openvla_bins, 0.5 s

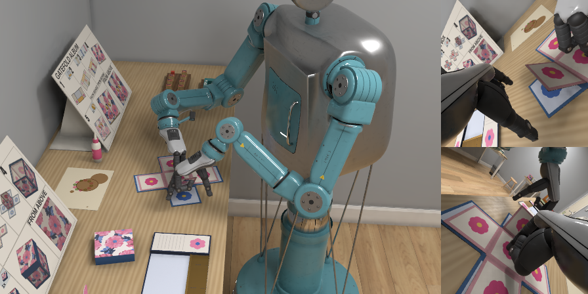R -124 80 1777, 2 94 34, 25 32 -91, 0, tips 21 44 80, 17 48 125, 6 44 75. L -87 131 1633, -3 89 45, 97 -8 23, 70, tips 15 11 123, 15 -104 124, 6 -43 75. Base. Camera 1040, 3 -84 -54

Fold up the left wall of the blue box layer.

128 128 128 128 128 128 0 128 128 128 128 128 128 128 128 128 126 148 141 126 127 129 94 128 112 117 129 145 113 128 128 128 128 128 128
